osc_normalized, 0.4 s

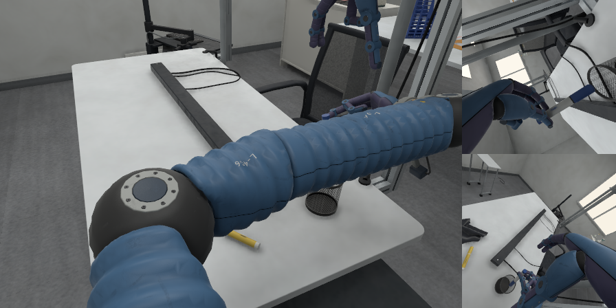R 744 -225 423, 0 0 -100, 100 0 0, 116, tips 15 -27 139, 24 111 142, 6 111 142, -8 31 71. L 799 -283 238, 70 57 -43, -65 76 -4, 14, tips 14 -27 145, 24 -56 142, 6 -58 142, -9 -36 58. Camera 339 182 589, 74 -36 -57, -44 -90 0

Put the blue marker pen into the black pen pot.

[0.000, 0.000, 0.000, 0.000, 0.000, 0.000, -1.00, 0.000, 0.000, 0.000, 0.000, 0.000, 0.000, 0.000, 0.000, 0.000, 0.000, 0.000, 0.000, 0.009, 0.000, -0.186, 0.003, -0.005, 0.000, 0.99, 0.000, 0.000, 0.000, 0.000, 0.000, 0.000, 0.000, 0.000, 0.000, 0.000, 0.000, 0.000]
